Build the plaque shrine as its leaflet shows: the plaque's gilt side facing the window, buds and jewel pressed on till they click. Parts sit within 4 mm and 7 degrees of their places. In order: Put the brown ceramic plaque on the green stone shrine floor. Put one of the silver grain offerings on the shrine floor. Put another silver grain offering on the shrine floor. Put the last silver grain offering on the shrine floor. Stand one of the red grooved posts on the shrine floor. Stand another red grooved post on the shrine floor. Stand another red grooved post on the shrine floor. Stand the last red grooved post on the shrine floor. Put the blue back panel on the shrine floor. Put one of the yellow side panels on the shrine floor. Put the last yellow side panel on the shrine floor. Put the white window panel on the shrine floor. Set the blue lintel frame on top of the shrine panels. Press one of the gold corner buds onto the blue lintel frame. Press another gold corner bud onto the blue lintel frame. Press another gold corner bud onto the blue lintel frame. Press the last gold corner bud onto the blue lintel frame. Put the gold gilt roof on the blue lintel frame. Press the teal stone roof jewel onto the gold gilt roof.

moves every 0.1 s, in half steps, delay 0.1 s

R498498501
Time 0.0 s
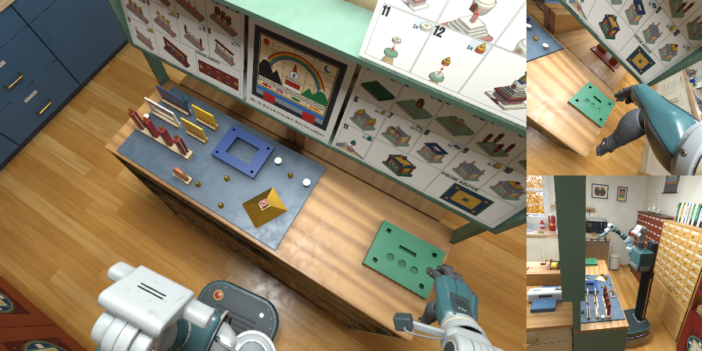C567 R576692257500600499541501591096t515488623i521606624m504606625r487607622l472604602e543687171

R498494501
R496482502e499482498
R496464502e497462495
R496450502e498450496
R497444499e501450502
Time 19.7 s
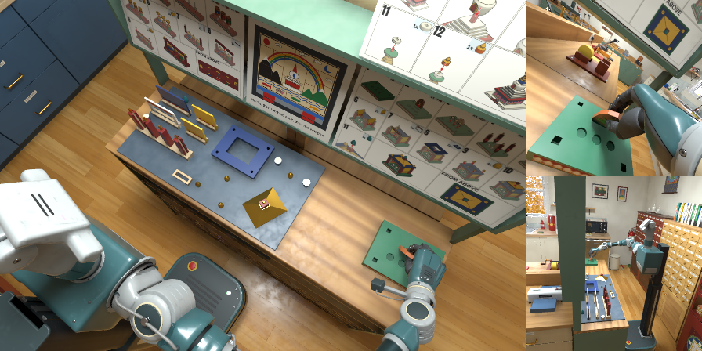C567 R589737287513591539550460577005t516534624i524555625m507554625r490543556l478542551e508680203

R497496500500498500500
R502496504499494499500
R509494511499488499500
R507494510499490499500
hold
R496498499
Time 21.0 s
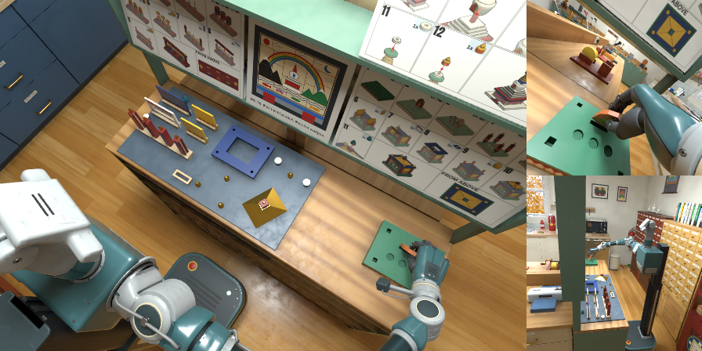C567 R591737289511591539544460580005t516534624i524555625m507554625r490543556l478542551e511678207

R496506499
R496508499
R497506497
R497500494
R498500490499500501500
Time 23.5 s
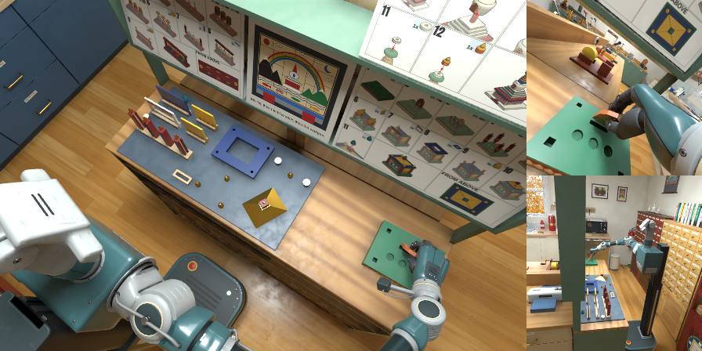C567 R591737289511591539545460580006t516533624i524554625m507553624r490543556l478542551e511678208

hold
hold
hold
R496496499499498501500
R494498497494492503500
R494502497493492504500
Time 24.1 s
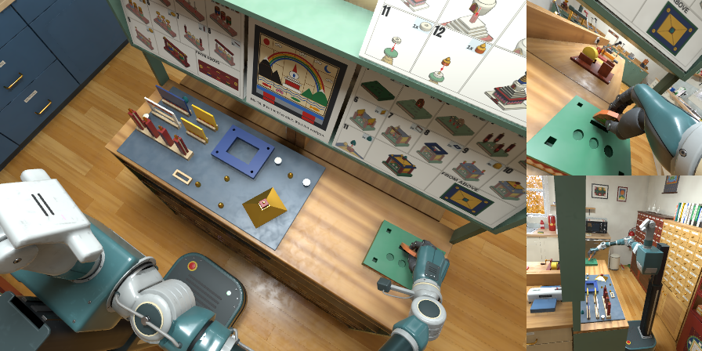C567 R591737289510592539544461581006t516533624i524554625m507553624r490543556l478542551e512677208

R496506499
R497506494
R498502490
R497500492497500500500
R497498497496500502500
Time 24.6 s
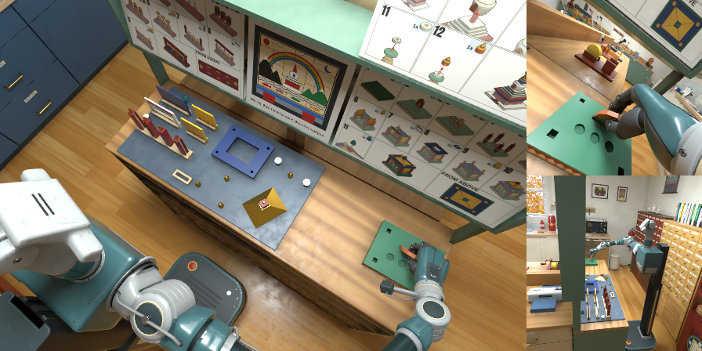C567 R591739288507593536542464583006t516533624i524554625m507553624r490543556l478542551e513677210

R497500506490500505500
R499502510483500506500e514494524
R499502513480500506500
R502502513479500508500
R502504513479500508500
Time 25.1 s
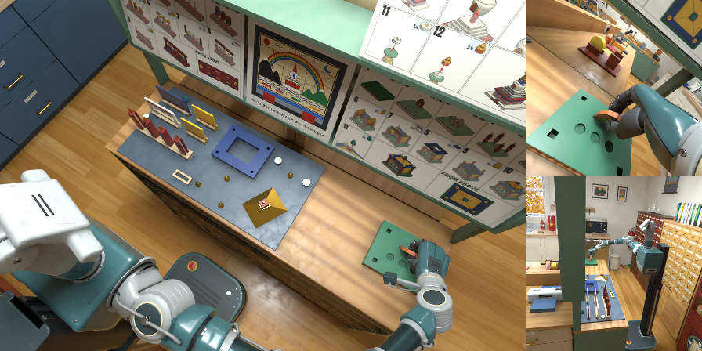C567 R591740289503597525544476587006t516533624i524554625m507553624r490543556l478542551e515675213

R500506514478500506500
R499506513478500506500
R499506513478500506500t499512497i499496499m499495498e517504535
R499506513479500508500e515512536
R499506510479500508500
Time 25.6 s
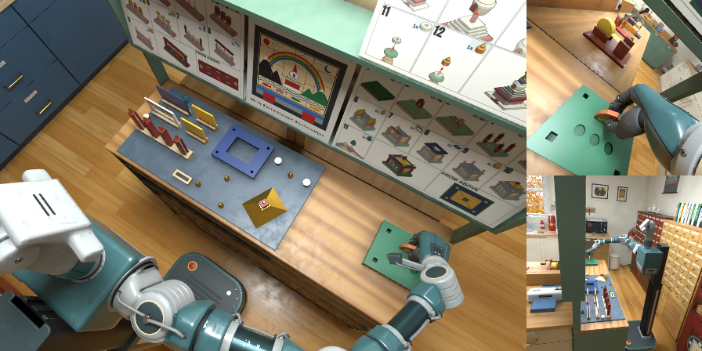C567 R592742292497600505544497590006t516534624i524555626m507553625r490543556l478542551e519672223

R497502509485498505500
R496504504
R496498499500500500500
hold
hold
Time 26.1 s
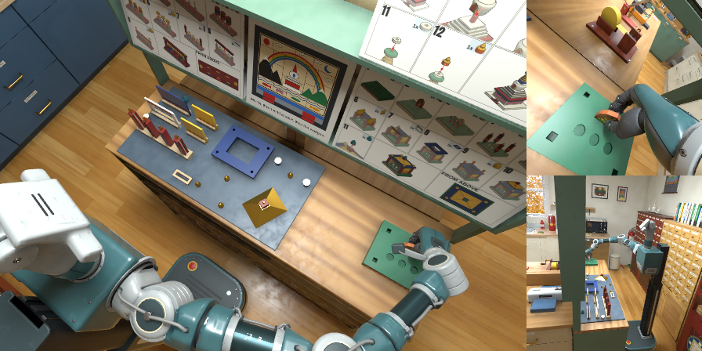C567 R593742293493600497544506589006t516533625i524555626m507553625r490543556l478542551e521672228

hold
hold
hold
R496498502
R494502503499500499500
R496504504
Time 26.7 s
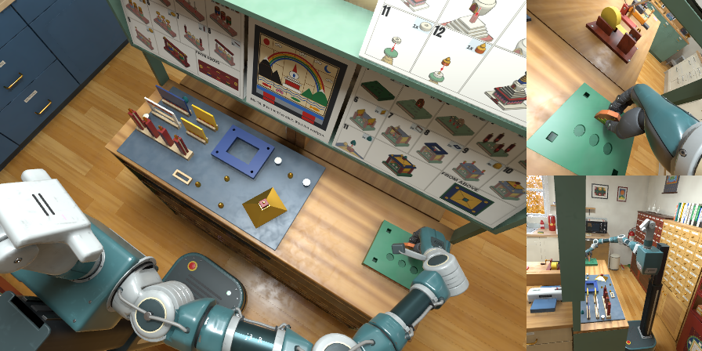C567 R593742293493600497544506589006t516533625i524555626m507553625r490543556l478542551e521672228

R496506504499498499500
hold
R496506502
R497498500
hold
R496500502
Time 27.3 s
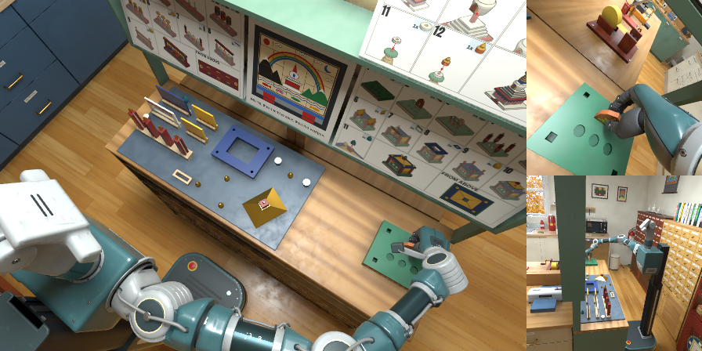C567 R593742293494600496544507590005t516533625i524554625m506553625r490543556l478542551e521672229

hold
hold
hold
R496498499500500500500
hold
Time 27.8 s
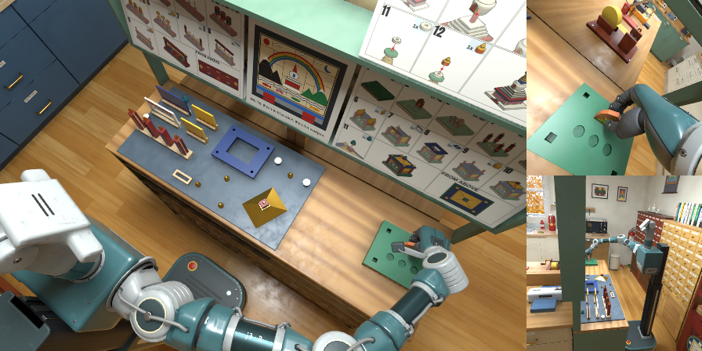C567 R593742293494600496544507590006t516533625i524554626m506553625r490543556l478542551e521672229

hold
hold
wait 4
Rt499509497i499497499m499497499
Rt500503499i500499499m500499499
R494500500501500499500t500499500i500501500m500501500
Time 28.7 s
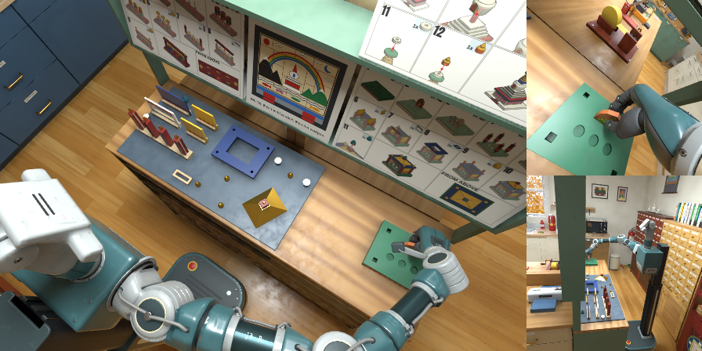C567 R593742293494600496544507590006t516533625i524555626m506553625r490543556l478542551e521672229

Rt500499500i500501500
Rt500498500i500502500m500502500
Rt500498500i500503500m500503500
Rt500495500i500507500m500508500r500499501l500499501
Rt500492500i500512500m500513500r500500503l500500503
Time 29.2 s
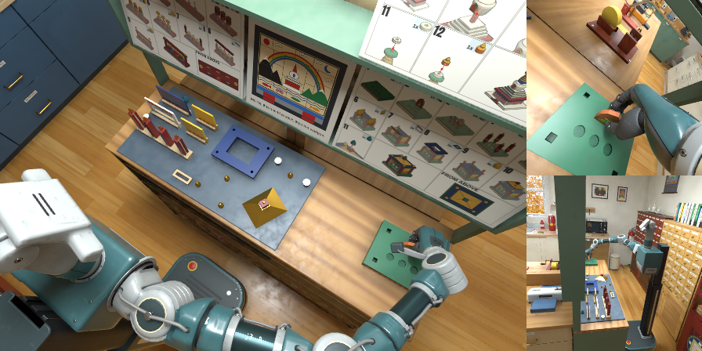C567 R593742293494600496544506590011t515531625i524557625m506555625r490543556l478542551e521672228

Rt500495500i500510500r500499504l500499504
Rt500498500i500506500r500499503l501498506
Rr500497504
Rr500498504l501499502
R494496500l500500502
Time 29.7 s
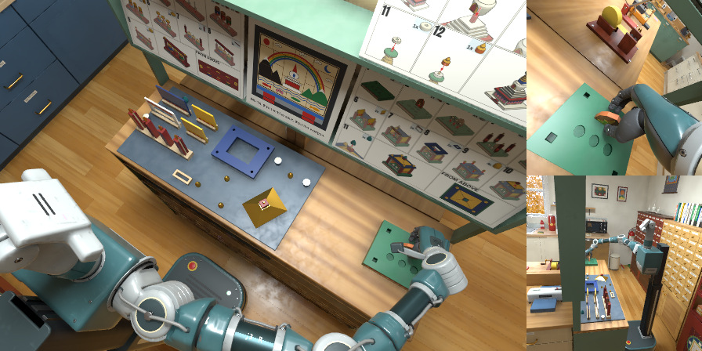C567 R593742293494600496544506590029t515525625i524568625m506568625r490541561l478540557e521672228

R494484500r500500502
R496472499r500500502
R496464499l501500501
R493464502r500500502
R482470508
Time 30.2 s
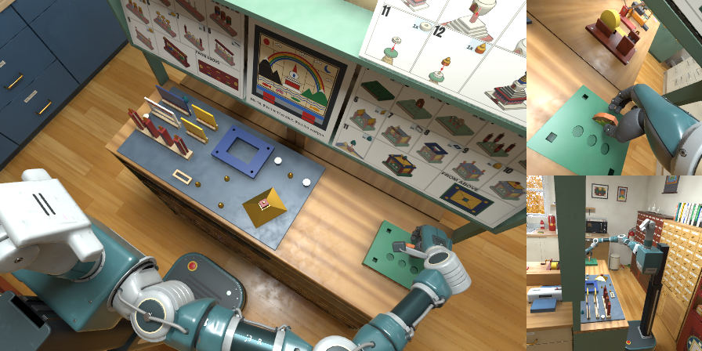C567 R593738293494600496544506590028t515525625i524568625m506568625r490540565l478539559e520671227

R465476514500498500500
R446486523500496500500
R432492532501492499500
R412500541501486499500
R397504549501480499500
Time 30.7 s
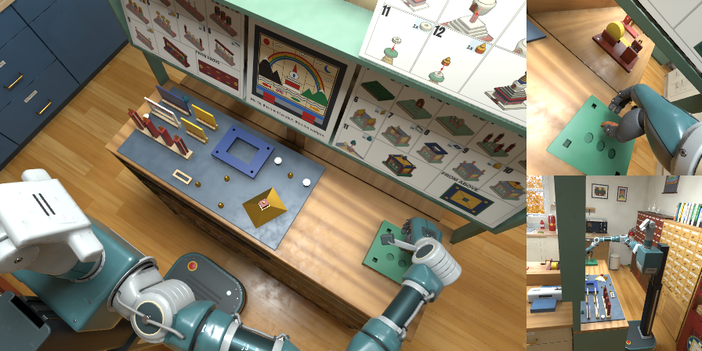C567 R583733298495600496541505591028t515525625i524568625m506568625r490540566l479539560e518671221

R385510559501476499500
R381510569503474497500
R382510579504472498500
R388510584504470498500
R395512591503472500500e520486552
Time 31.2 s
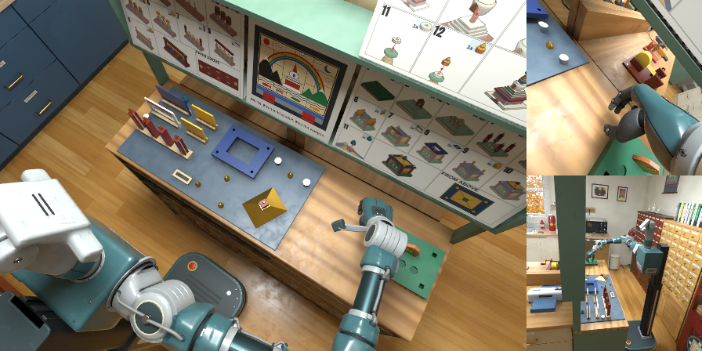C567 R555735314498600498521503598028t515525625i524568625m506568625r490540566l479539560e517673219

R403510595503472500500e522476564
R414510592504476498500
R424510585504480498500
R439510571503486500500
R450510557501490499500
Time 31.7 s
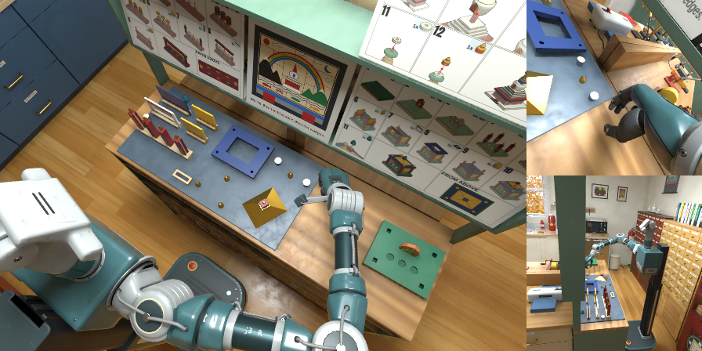C567 R532739337500600500499500600028t515525625i524568625m506568625r490540566l479539560e522668235

R462508541501494499500
R471508531503496500500
R480508522
R485510513e501494520
R490510507500500500500e500494514
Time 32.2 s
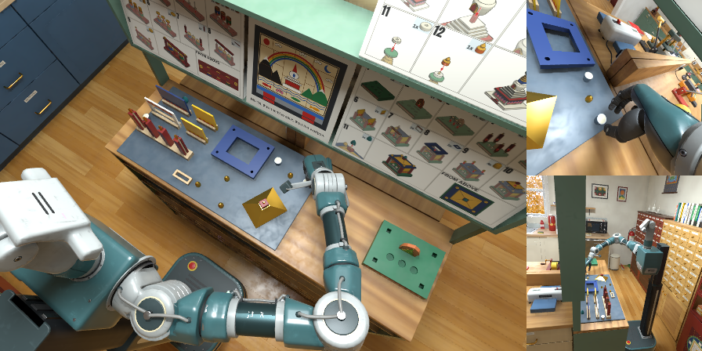C567 R523741348500600501493499600028t515525625i524568625m506568625r490540566l479539560e524668246

R494508503e502504507
R497506500e501508501
Re500504500
hold
hold
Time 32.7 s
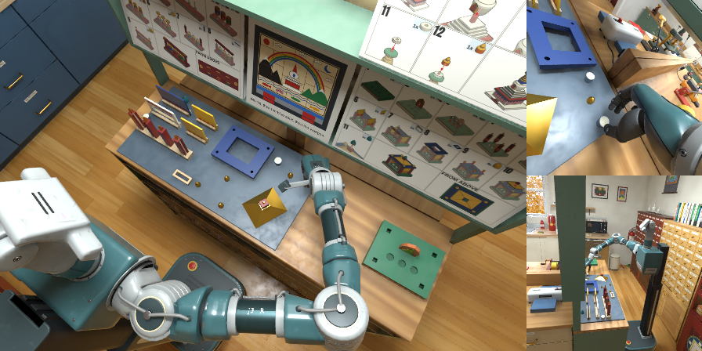C567 R522744349500600501493499600028t515525625i524568625m506568625r490540566l479539560e524667248

hold
hold
hold
R497502500
hold
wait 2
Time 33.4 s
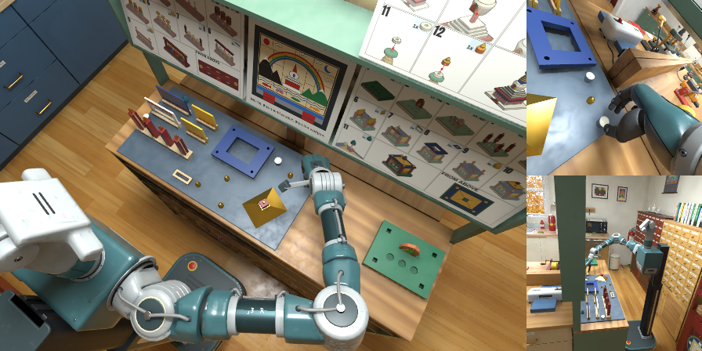C567 R522744349500600501493499600028t515525625i524568625m506568625r490540566l479539560e524667248

R496512493t500495500i500505500m500505501
R493524488
R494530489499500499500m500504500
R496524496
R497516500
